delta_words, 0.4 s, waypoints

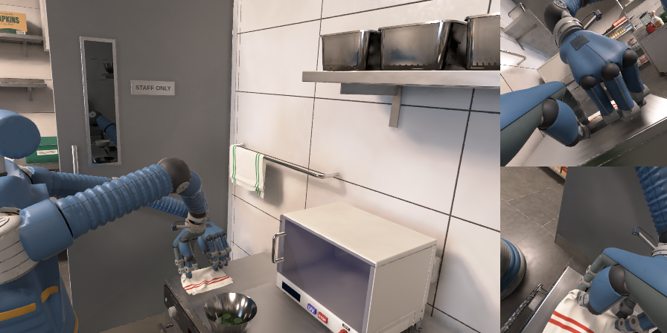R -240 822 1378, 19 95 -27, -55 33 77, 0, tips 27 65 196, 37 90 199, 7 88 198, -22 90 194. L -124 822 1454, 31 84 -43, -49 53 69, 0, tips 27 -64 198, 37 -87 201, 7 -83 199, -22 -81 194. Camera 859, 1 23 97, 100 -4 0

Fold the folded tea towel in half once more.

R right 0 open 26t499484502i500510500m500513501r500512500 L right 0t503470488i499521492m501507497r500499500
